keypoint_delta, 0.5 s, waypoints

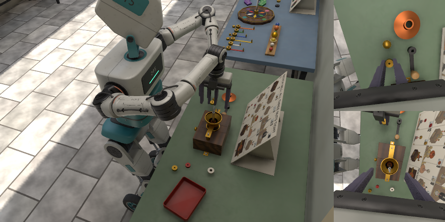R 139 850 883, 0 100 0, 93 0 -38, 100. L 164 1050 1099, 0 100 0, 93 0 -38, 23. Base. Camera 1093, -6 71 71, 100 8 0

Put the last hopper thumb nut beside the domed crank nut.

R501545500498499501498500500 L500525500490500504509500497 B500500500
